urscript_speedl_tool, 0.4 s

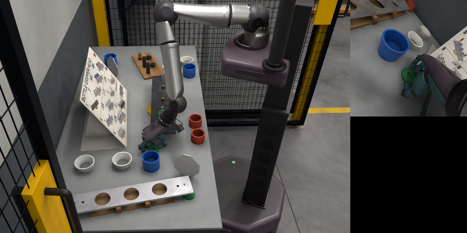R -90 1037 1037, 0 100 0, -94 0 -35, 27, tips 16 18 107, 16 75 107, 6 45 65, -10 42 57, -22 41 52. Base. Camera 1033, 0 63 77, 100 0 0

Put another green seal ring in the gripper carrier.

speedl(in_tool([-0.002, -0.001, -0.026, 0.00, 0.00, 0.00]), a=5)
rq_move(224)
set_thumb([0.000, 0.000, 0.000])
set_index([0.000, 0.000, 0.000])
set_middle([0.000, 0.000, 0.000])
set_ring([0.000, 0.000, 0.000])
set_little([0.000, 0.000, 0.000])
set_base([0.000, 0.000, 0.000])
